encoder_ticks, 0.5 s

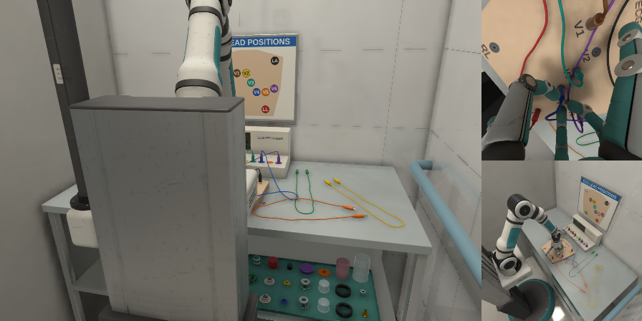R joints -6 28 126 0 26 82, 472 45 67, 0 0 -100, 25 -97 0, 19, tips 0 -17 132, 110 -36 131, 10 14 132, -11 14 133, -113 -37 129. Torso joints 753. Base. Camera -580 -251 570, 91 23 -35, 23 -97 -3
1977,2364,3480,2043,2348,2980,19,0,-17,132,110,-36,131,10,14,132,-11,14,133,-113,-37,129,753,0,0,2048

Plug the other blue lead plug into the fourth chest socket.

1977,2364,3480,2043,2348,2980,2,0,-8,133,113,-36,129,5,7,132,-5,7,133,-113,-36,129,753,0,0,2048
